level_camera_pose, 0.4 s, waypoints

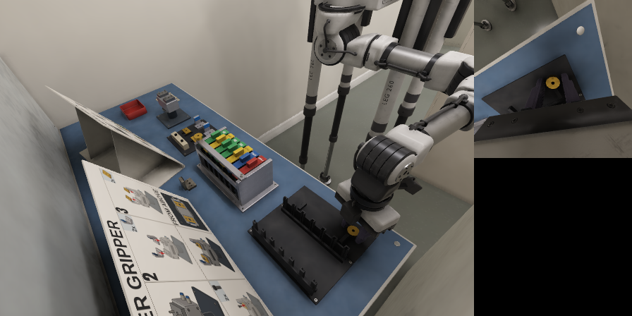R 208 514 273, 0 100 0, 39 0 -92, 33. Base. Camera 535, -8 68 73, 99 12 0
R552628318500600500539500408033 B500500500

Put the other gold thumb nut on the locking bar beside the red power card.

R552628318500600500539500408000
